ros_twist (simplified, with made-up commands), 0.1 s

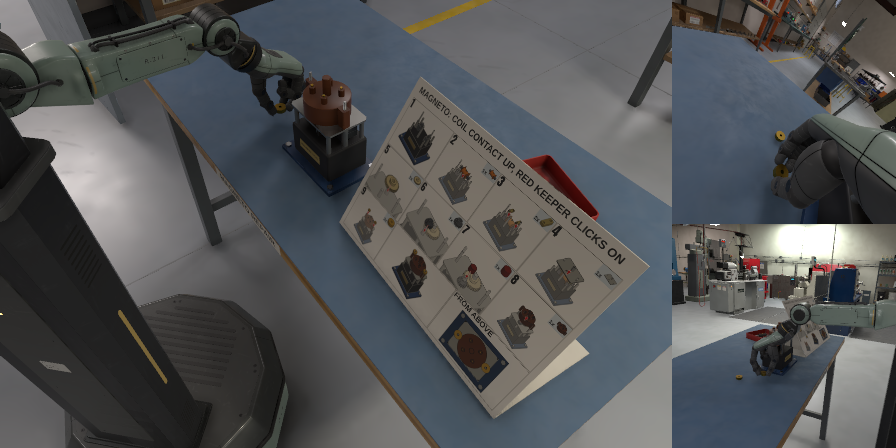R 412 -256 45, 0 0 -100, 76 -65 0, 17, tips 20 39 148, 31 75 149, 8 75 150, -13 51 67. Base. Camera -461 -545 738, 63 12 -77, 17 -99 -2

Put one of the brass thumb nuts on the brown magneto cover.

twist: {linear: {x: -0.010, y: -0.017, z: 0.182}, angular: {x: 0.00, y: 0.00, z: -0.09}}
gripper: {position: 0.002}
thumb: {thumb_x: 0.000, thumb_y: 0.000, thumb_z: 0.000}
index: {index_x: 0.000, index_y: 0.000, index_z: 0.000}
middle: {middle_x: 0.000, middle_y: 0.000, middle_z: 0.000}
ring: {ring_x: 0.000, ring_y: 0.000, ring_z: 0.000}
cmd_vel: {linear: {x: 0.000, y: 0.000}, angular: {z: 0.00}}
